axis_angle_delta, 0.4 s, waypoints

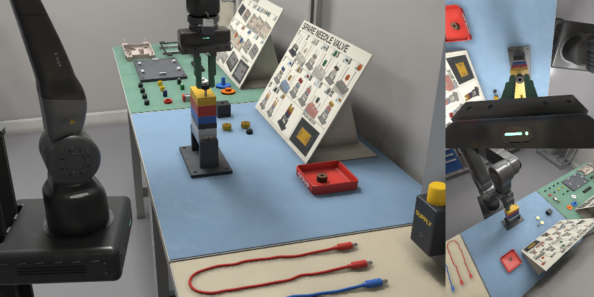R 371 64 216, 0 0 -100, -98 -20 0, 18. Base. Camera 363 -1150 598, 3 91 -41, 100 -4 -1

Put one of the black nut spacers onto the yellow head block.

position: 0.0 0.0 -0.5; gripper: 1.5
base: 0.0 0.0 0.0
